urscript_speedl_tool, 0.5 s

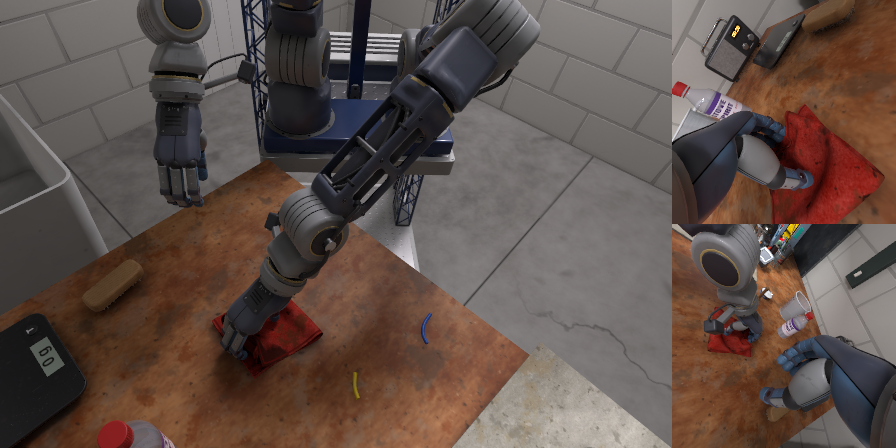R -174 421 416, 0 100 0, 1 0 -100, 37, tips 13 15 105, 17 64 105, 3 64 105, -11 65 102. L -98 600 289, 1 100 1, 77 -1 64, 57, tips 12 -5 105, 17 -75 106, 3 -74 105, -11 -74 102. Camera 1475, 4 76 64, 100 -5 0

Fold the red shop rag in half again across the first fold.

speedl(in_tool([0.000, 0.000, 0.000, 0.00, 0.00, 0.00]), a=5) # right
rq_move(137) # right
set_thumb([0.000, 0.000, 0.000]) # right
set_index([0.000, 0.000, 0.000]) # right
set_middle([0.000, 0.000, 0.000]) # right
set_ring([0.000, 0.000, 0.000]) # right
speedl(in_tool([0.000, -0.013, -0.010, -0.05, 0.00, 0.00]), a=5) # left
rq_move(104) # left
set_thumb([0.000, -0.037, 0.001]) # left
set_index([0.000, 0.020, 0.001]) # left
set_middle([0.000, 0.014, -0.001]) # left
set_ring([0.000, 0.009, 0.000]) # left
